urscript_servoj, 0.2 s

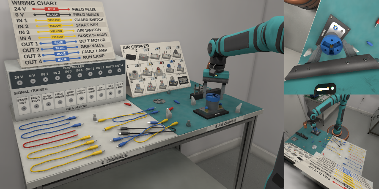R joints 2 -6 111 0 74 22, 589 -22 87, 0 0 -100, 41 91 0, 65. Base. Camera -397 497 485, 92 -17 -35, -17 -98 2
servoj([0.0411, -0.0997, 1.9421, 0.0010, 1.2963, 0.3860])
rq_move(104)
set_base([0.000, 0.000, 0.0000])

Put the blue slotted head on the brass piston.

servoj([0.0410, -0.0997, 1.9441, 0.0010, 1.2939, 0.3861])
rq_move(130)
